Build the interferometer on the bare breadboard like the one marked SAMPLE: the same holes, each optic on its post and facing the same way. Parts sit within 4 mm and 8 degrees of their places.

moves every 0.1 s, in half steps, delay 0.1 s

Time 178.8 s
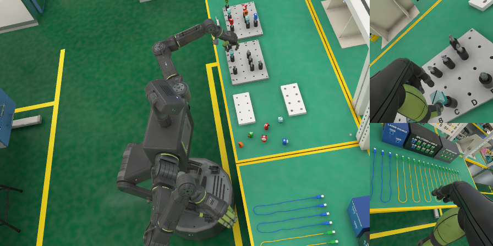C556 R472853376500600500588500452096t515488623i521606624m504606625r487607622l472604602e408857353 L496905636500600500400500492020t515477624i515429626m506457573r490459564l479460557e401868615

L543492410
L547508405r500501501
L547512405500502500500r500501501
L547512405l501501501
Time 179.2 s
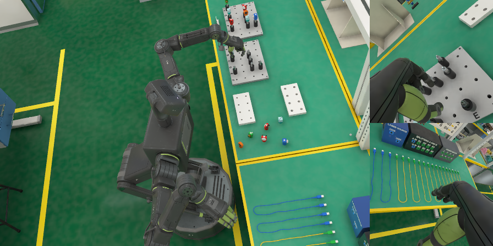C556 R472853376500600500588500452096t515488623i521606624m504606625r487607622l472604602e408857353 L505904616500600500400500493020t515477624i515429626m506457574r490459565l478460559e408865617

L546512407500502500500e556508511
L546512407
L546512407
L544516406500502500500
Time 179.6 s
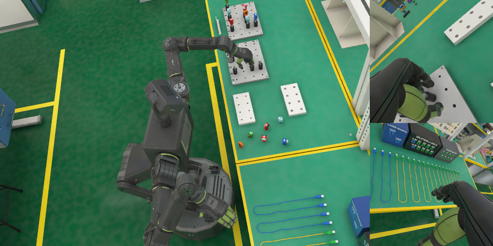C556 R472853376500600500588500452096t515488623i521606624m504606625r487607622l472604602e408857353 L515907596500600500400500494020t515477624i515429626m506457574r490460566l479461560e422867619

L542512405
L544510406500502500500
L545512409
L546514410
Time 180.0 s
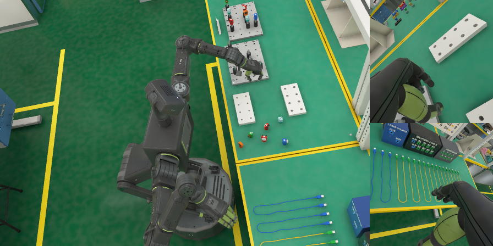C556 R472853376500600500588500452096t515488623i521606624m504606625r487607622l472604602e408857353 L525910575500600500400500496020t515477624i515429626m506457574r490460566l479461560e441870618

L547512408500502500500
L547510405
L544512406
L543512407
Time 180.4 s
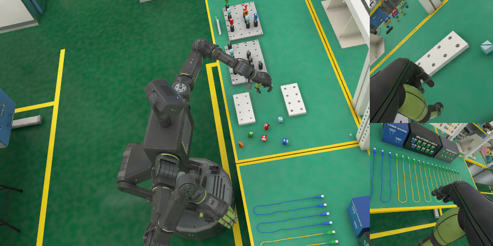C556 R472853376500600500588500452096t515488623i521606624m504606625r487607622l472604602e408857353 L536912555500600500400500496020t515477624i515429626m506457574r490460566l479461560e464875610

L542512409498502499500e587512442
L542512409
L538514414501502498500
L535520422
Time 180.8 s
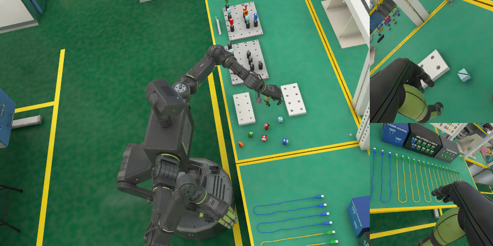C556 R472853376500600500588500452096t515488623i521606624m504606625r487607622l472604602e408857353 L545916535500600500400500497020t515477624i515429626m506457574r490460566l479461560e482878597

L526524444
L514522471
L505514489
hold
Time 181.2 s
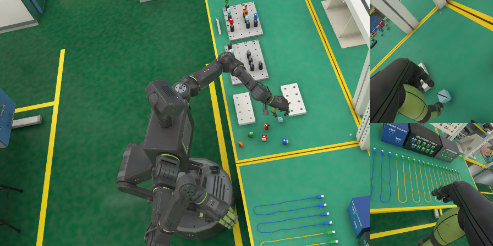C556 R472853376500600500588500452096t515488623i521606624m504606625r487607622l472604602e408857353 L550921524500600501400500498020t515477624i515429626m506457574r490460566l479461560e488881590

hold
hold
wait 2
L496498505
hold
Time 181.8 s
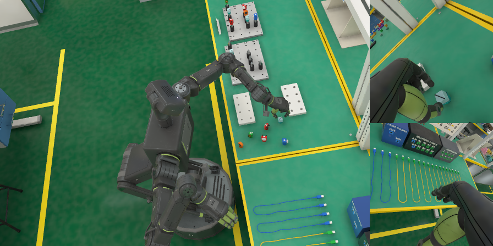C556 R472853376500600500588500452096t515488623i521606624m504606625r487607622l472604602e408857353 L550921524500600501400500498020t515477624i515429626m506457574r490460566l479461560e487881590

hold
hold
L500514497
L499528494
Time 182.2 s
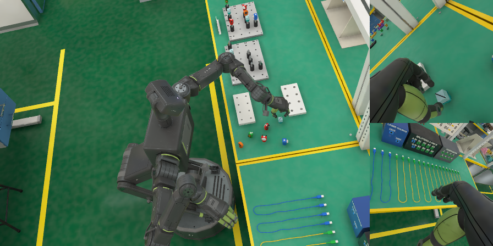C556 R472853376500600500588500452096t515488623i521606624m504606625r487607622l472604602e408857353 L550922524500600501400500498020t515477624i515429626m506457574r490460566l479461560e487881590

L498532496
L499528502
L499516502
hold
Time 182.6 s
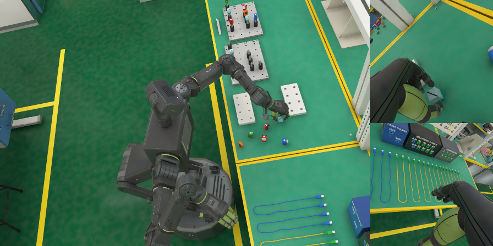C556 R472853376500600500588500452096t515488623i521606624m504606625r487607622l472604602e408857353 L550928523500600500400500498020t515477624i515429626m506457574r490460566l479461560e487884590

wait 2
Lt500489500i501513500
Lt500488500
Li500508499
Lt500501500i500504499
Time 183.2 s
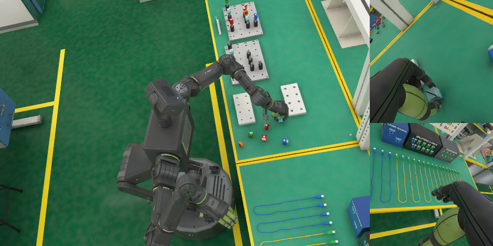C556 R472853376500600500588500452096t515488623i521606624m504606625r487607622l472604602e408857353 L550928523500600500400500498008t515470625i516438626m506456574r490460566l479461560e487884590

Lt501496498i501509497r500500499l500500499
Lt501490497i502514496m500500497r500500497l500500497
Lt501485495i502515495l501500497
Lt501485495m500500497r500500497
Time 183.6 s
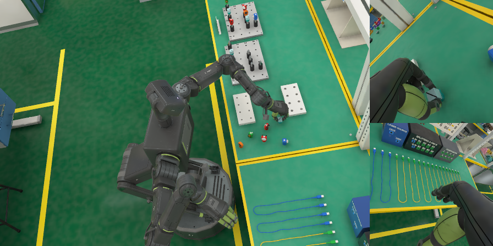C556 R472853376500600500588500452096t515488623i521606624m504606625r487607622l472604602e408857353 L550928523500600500400500498007t515471624i516440625m506456572r490460564l479461558e487884590

Lt501484495m500500497r500500497l501499497
Lt501485496m500500497
Lt501486496m500500497r500500497l500500498
Lm500500497r500499497l500500498
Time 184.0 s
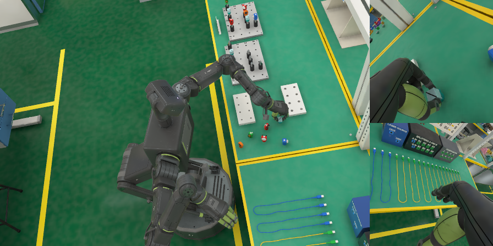C556 R472853376500600500588500452096t515488623i521606624m504606625r487607622l472604602e408857353 L550928523500600500400500498007t515470624i516440625m507456569r490460561l479460555e487884590

hold
L498488506500504500500t502485496m500500497r500499498l500499498
L498470513500506500500
L490458535498516499500m500500497r500499498
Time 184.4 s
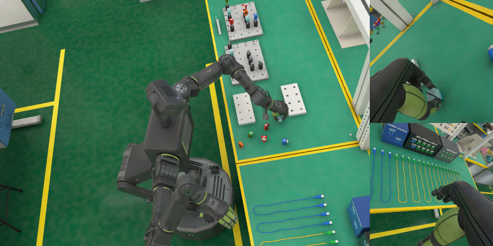C556 R472853376500600500588500452096t515488623i521606624m504606625r487607622l472604602e408857353 L550926524500600501400500500007t515470624i516440625m507456565r490459558l479460552e486883591

L478456563499530502500
L472462589499540502500m500499498r499499499l500499499e423466575
L469470596498544499500
L468476601500546500500
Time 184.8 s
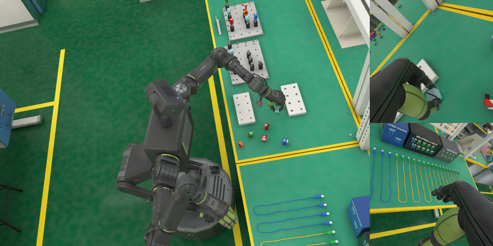C556 R472853376500600500588500452096t515488623i521606624m504606625r487607622l472604602e408858353 L545918539500600500403500523007t515470624i516440625m507455563r490458556l478459551e471877606

L470478599500548500500t501485496r500498499
L470476602500548500500
L470474602500546500500
L470472602499546502500
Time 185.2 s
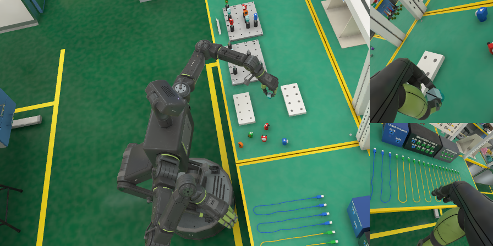C556 R472853376500600500588500452096t515488623i521606624m504606625r487607622l472604602e408858353 L538913561501600500417500556007t515470624i516440625m507455562r490457556l478459551e453873615

L470472602499548502500
L468474601502548501500
L470476599502548501500
L470478599502548501500
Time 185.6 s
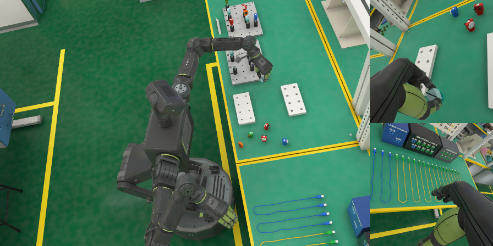C556 R472853376500600500588500452096t515488623i521606624m504606625r487607622l472604602e408858353 L531907583500600500441500581007t515470624i516440625m507455562r490457556l478459551e447872617

L470482599502548501500
L470488595502546501500e526496492
L473492592502544501500e537496487
L477498575500538503500e540500490
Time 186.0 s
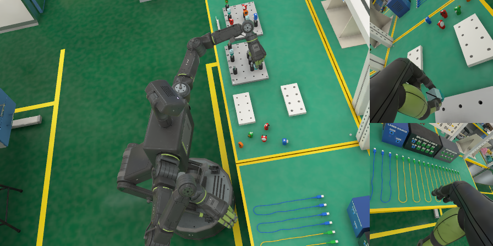C556 R472852376500600500588500452096t515488623i521606624m504606625r487607622l472604602e408857353 L524904605501600499472501596007t515470624i516440625m507455562r490457556l478459551e451871615

L485510548502526504500e530504490
L492512524503514502500e516502495
L497506508
hold
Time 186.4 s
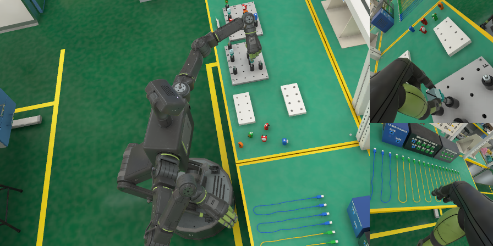C556 R472853376500600500588500452096t515488623i521606624m504606625r487607622l472604602e408857353 L521905615501600499488501599007t515470624i516440625m507455562r490457556l478459551e455872614

hold
hold
hold
hold
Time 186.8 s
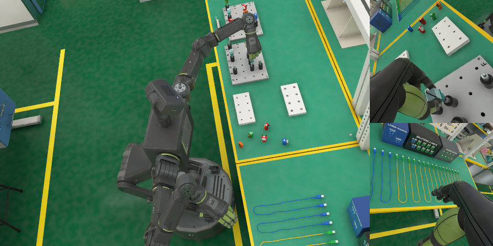C556 R472853376500600500588500452096t515488623i521606624m504606625r487607622l472604602e408857353 L521906615500600500489500599007t515470624i516440625m507455562r490457556l478459551e455872614

L501498496
hold
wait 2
L500502500
L499506502
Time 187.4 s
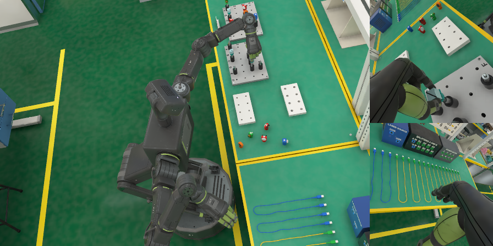C556 R472853376500600500588500452096t515488623i521606624m504606625r487607622l472604602e408857353 L521906615500600500489500599007t515470624i516440625m507455562r490457556l478459551e455872614

L499512502
L499514502
hold
hold
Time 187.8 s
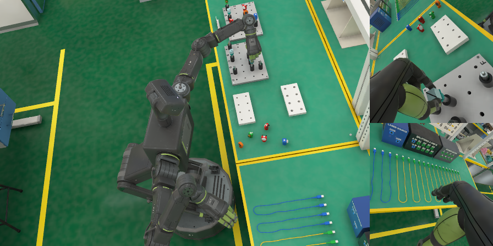C556 R472853376500600500588500452096t515488623i521606624m504606625r487607622l472604602e408857353 L521908615500600500488500599007t515470624i516440625m507455562r490457556l478459551e455872614

L501498498
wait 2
L500502497
L500506497
hold
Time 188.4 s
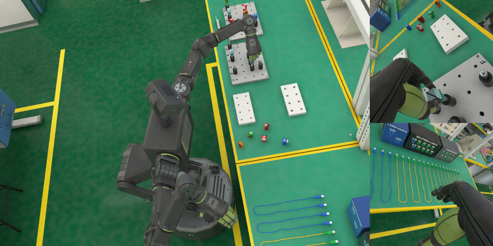C556 R472853376500600500588500452096t515488623i521606624m504606625r487607622l472604602e408857353 L521909615500600500489500599007t515470624i516440625m507455562r490457556l478459551e455872614

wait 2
Lt501492498i501507498
Lt499500500i500501500
Lt500502500i500498500
Lt500504500i500496500
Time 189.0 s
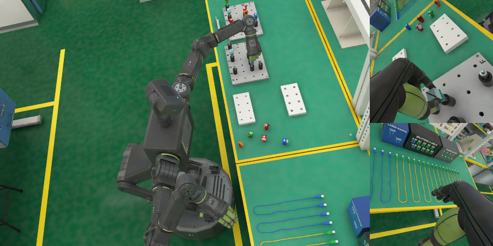C556 R472853376500600500588500452096t515488623i521606624m504606625r487607622l472604602e408857353 L521910615500600500489500599009t514471625i515439626m507455562r490457556l478459551e455872614

Lt501508500i500490500m500500502r500501502l500501501
L501498498i499490500m500503504r500504504l501503503
Lt500503500i499494500m500500505r500501505l501502505
Lm500500506r500501503
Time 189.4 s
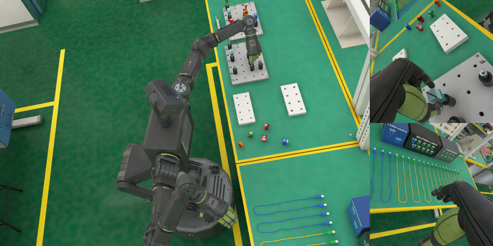C556 R472853376500600500588500452096t515488623i521606624m504606625r487607622l472604602e408857353 L521910615500600500489500599020t515478625i515429626m507457565r490459559l479461553e455872614

Lt500499500m499500506r500499504
Lm500500502r500499503l500500502
L500486497m500500502r500499503
L500464497m500500502r500500502l500500502
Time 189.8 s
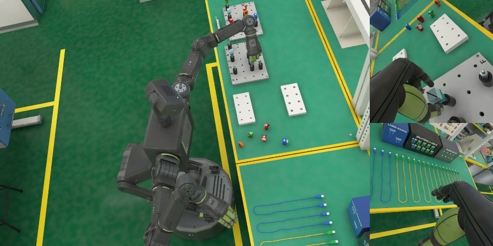C556 R472853376500600500588500452096t515488623i521606624m504606625r487607622l472604602e408857353 L521910615500600500489500599020t515478625i515429626m506457571r490459563l479461556e455872614

L504450481
L511450448m500500502r500501501l500500502
L517464419500502500500m500500502r500501501
L522486402500504500500
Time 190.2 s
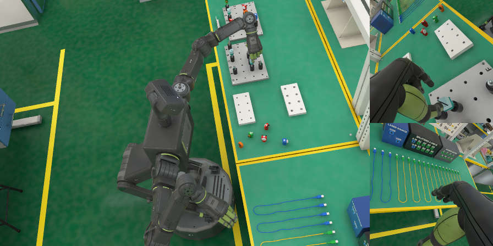C556 R472853376500600500588500452096t515488623i521606624m504606625r487607622l472604602e408857353 L523900607500600500489500599020t515478625i515429626m507457573r490459565l478461559e456871614

L526504397500504500500r500501501
L524510396500504500500
L522514395e523504492
L524516396497502500500e529502487
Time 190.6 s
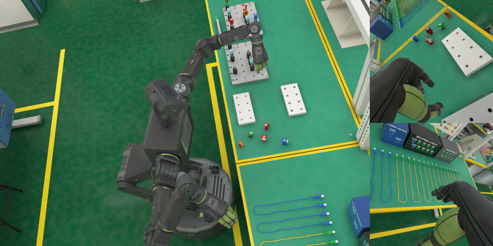C556 R472853376500600500588500452096t515488623i521606624m504606625r487607622l472604602e408857353 L528901585500600501492499600020t515478625i515429626m507457574r490460566l478461560e460872612

L525516394498504499500
L524516393500504500500
L522514395500504500500
L523512398
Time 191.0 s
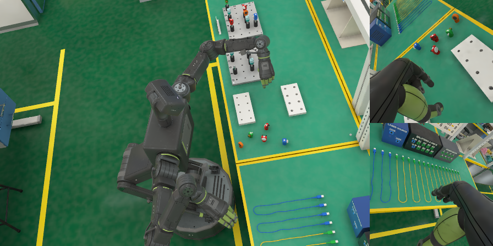C556 R472853376500600500588500452096t515488623i521606624m504606625r487607622l472604602e408857353 L534904561499600501495499600020t515478625i515429626m507457574r490460566l478461560e470874607

L524512399498502499500
L524514399498504499500e552502459
L524514399498504499500
L523514401498504499500
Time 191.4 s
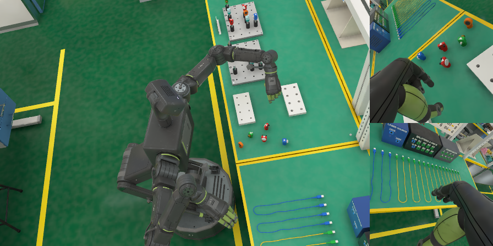C556 R472853376500600500588500452096t515488623i521606624m504606625r487607622l472604602e408857353 L539907542499600500497500600020t515478625i515429626m507457574r490460566l478461560e478875600

L520516401
L519516400500504500500
L520518398
L522520399500504497500e542506432
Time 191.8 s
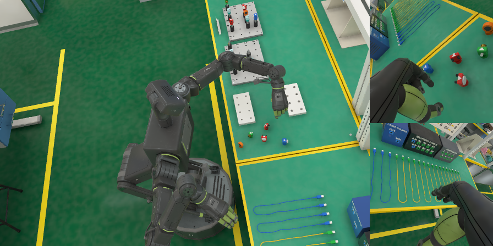C556 R472853376500600500588500452096t515488623i521606624m504606625r487607622l472604602e408857353 L544911519499600500500500600020t515478625i515429626m507457574r490460566l478461560e490877588

L522520402e538502431
L520520408498502499500e536506427
L514522426500502500500e525510439
L507520453e514510461
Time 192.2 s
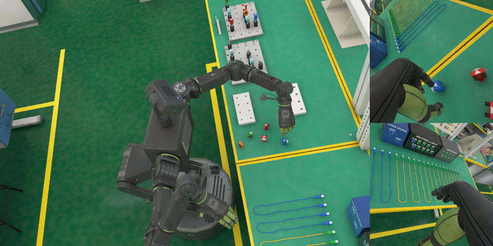C556 R472853376500600500588500452096t515488623i521606624m504606625r487607622l472604602e408857353 L549917495499600500503500600020t515478625i515429626m507457574r490460566l478461560e501879568

L501516478e506508482
L499508494e501504496
hold
hold
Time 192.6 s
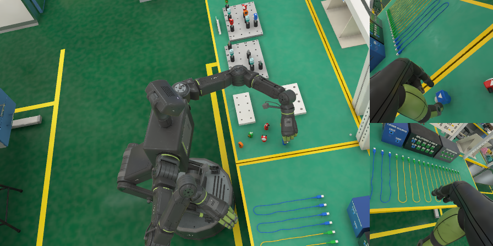C556 R472853376500600500588500452096t515488623i521606624m504606625r487607622l472604602e408857353 L550920490500600500503500600020t515478625i515429626m507457574r490460566l478461560e501880566

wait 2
L498498503
L498496506
L498496506
hold
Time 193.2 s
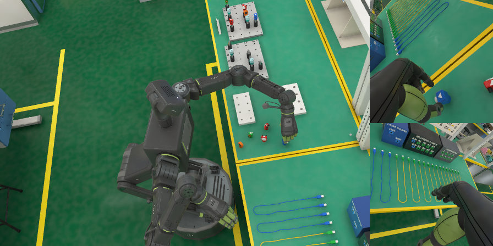C556 R472853376500600500588500452096t515488623i521606624m504606625r487607622l472604602e408857353 L550920490500600500503500600020t515478625i515429626m507457574r490460566l478461560e501880566

hold
L498508503500508500500t500502500i500499500
L498518503498514499500
L497524500500512500500
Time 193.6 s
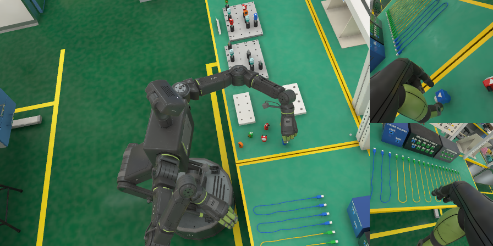C556 R472853376500600500588500452096t515488623i521606624m504606625r487607622l472604602e408857353 L550920491500600500505500600020t515478625i515428626m507457574r490460566l478461560e501881566

L499526502500506500500
L498524503
L498518503
L498508503
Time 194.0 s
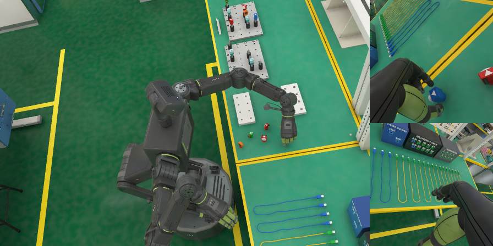C556 R472853376500600500588500452096t515488623i521606624m504606625r487607622l472604602e408857353 L550927491500600500511500599022t515479625i515428626m507457574r490460566l478461560e501884565

L499502502
hold
hold
Lt500493500i500508500
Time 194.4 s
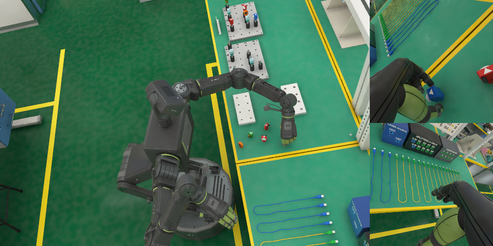C556 R472853376500600500588500452096t515488623i521606624m504606625r487607622l472604602e408857353 L550928491500600500511500599022t515479625i515428626m507457574r490460566l478461560e501885565

Lt500497499i500504499
Lt500492499i501508498m500500499r500500499l501500499
Lt500496500i501507500m499500500r500499500l501500500
Lt500492501i500503501r500499500
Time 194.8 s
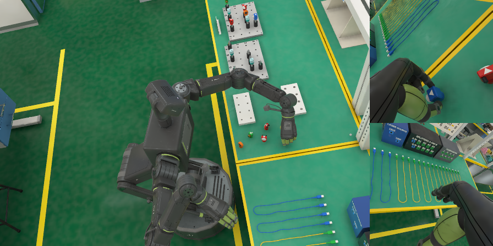C556 R472853376500600500588500452096t515488623i521606624m504606625r487607622l472604602e408857353 L550928491500600500511500599012t515473624i515435625m506457574r490460566l479461559e501885565

Lt500501500i500499500m500500501
Lt501496499i501504498m500500499r500500499l500500499
Lt501492497i502511496m500500497r500500497l500500497
Lt501488496i501512496
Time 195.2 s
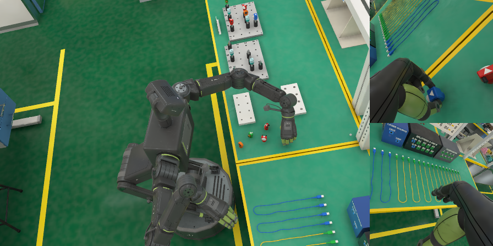C556 R472853376500600500588500452096t515488623i521606624m504606625r487607622l472604602e408857353 L550928491500600500511500599010t515472624i516436625m506457573r490459565l479461558e501884565

Lm500500497r500500497l501500497
Lt501487497i501512497m500500497r500500497
Lt501487497m500500497l501499498
Lm500500497r500500497l500500498
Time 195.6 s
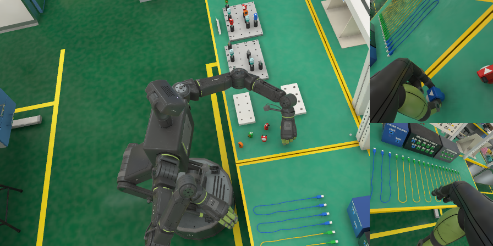C556 R472853376500600500588500452096t515488623i521606624m504606625r487607622l472604602e408857353 L550928491500600500511500599009t515471624i515437625m506457569r490459561l479461555e501885565

L498494503
L497476508500496500500i502513496m500500497r500500497l500500498
L497458518500486500500
L494456545500466500500m500500497r499499498e481472560
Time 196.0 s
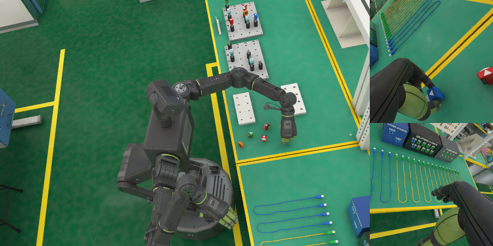C556 R472853376500600500588500452096t515488623i521606624m504606625r487607622l472604602e408857353 L550923492500600500506500600009t515471624i515437625m506456566r491460558l479461553e501883567

L493462574500448500500m500499498l500499499
L491472587500440500500
L488480588498436499500m500499499r500499499l500499499
L487484585499434502500
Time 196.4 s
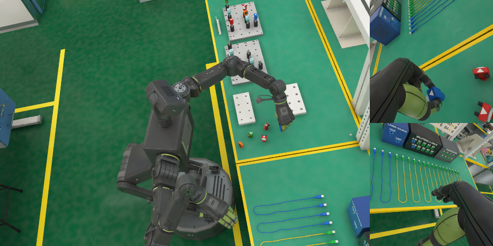C556 R472853376500600500588500452096t515488623i521606624m504606625r487607622l472604602e408857353 L548917510501600500463500593010t515471624i515437625m506455564r490459557l479459552e490878587

L487484585499436502500
L489484586500436500500r500499499l500499499
L487482585500434500500
L487482585500434500500
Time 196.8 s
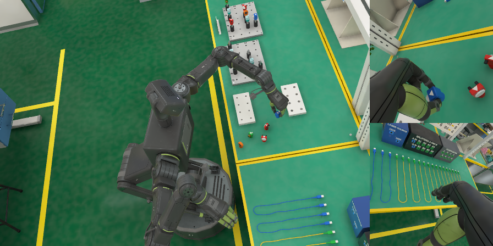C556 R472853376500600500588500452096t515488623i521606624m504606625r487607622l472604602e408857353 L545914529500600500423500563010t515471624i515437625m506455563r490457556l478458551e477875601

L489484586500436500500
L489486586500436503500
L489488586500434503500
L490486585500434500500
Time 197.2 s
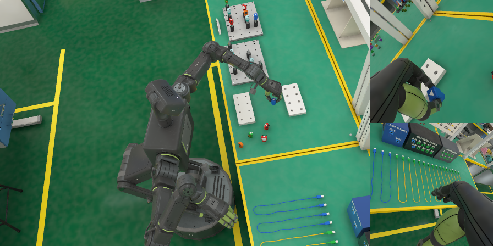C556 R472853376500600500588500452096t515488623i521606624m504606625r487607622l472604602e408857353 L543911548500600500402500519010t515471624i515437625m506455563r490457556l478458550e467873608

L489484583500436500500e473488517
L490484585502436501500e476490512
L492484586502434501500e484494508
L492486586502434501500e486496505
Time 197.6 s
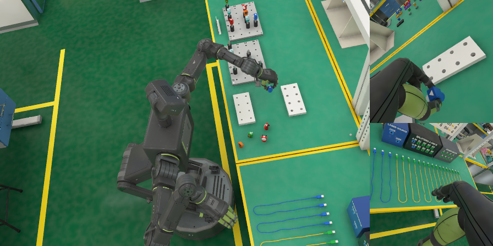C556 R472853376500600500588500452096t515488623i521606624m504606625r487607622l472604602e408857353 L541908566500600500405500469010t515471624i515437625m506455563r490457556l478458550e461871612

L492486586502436501500e493496502
L490486585500436503500e496496502
L488486588500434503500
L486488587502436501500
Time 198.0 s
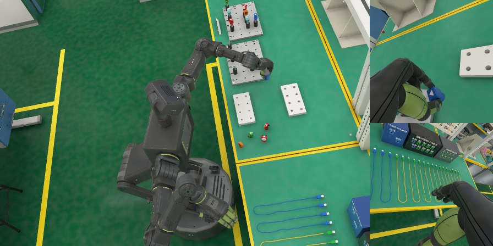C556 R472853376500600500588500452096t515488623i521606624m504606625r487607622l472604602e408857353 L538905586500600500431500427010t515471624i515437625m506455563r490457556l478458550e459870612

L487488585502436501500
L489486583500434500500
L489484583500436500500
L489488579502440501500t500488497
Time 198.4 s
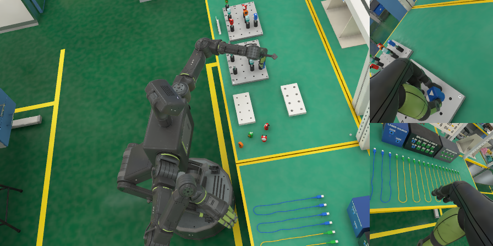C556 R472853376500600500588500452096t515488623i521606624m504606625r487607622l472604602e408857353 L535902605501600499474500403010t515471624i515437625m506455563r490457556l478458550e460870612

L491494573502444501500
L493506554502458501500
L495516534502474501500
L498510516
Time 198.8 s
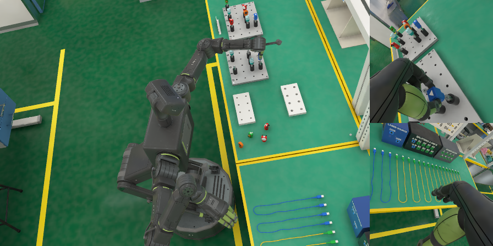C556 R472853376500600500588500452096t515488623i521606624m504606625r487607622l472604602e408857353 L533903617500600500507500400010t515471624i515437625m506455563r490457556l478458550e463871611

L499502504500498500500
hold
L500498497
hold
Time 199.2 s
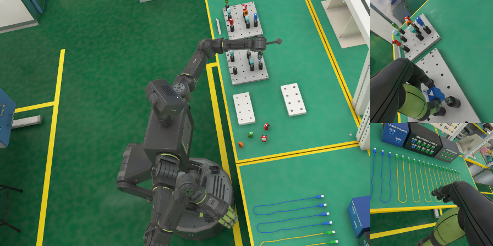C556 R472853376500600500588500452096t515488623i521606624m504606625r487607622l472604602e408857353 L533904618500600500508500400010t515471624i515437625m506455563r490457556l478458550e463871611

hold
L501498498
L501498496
hold
hold
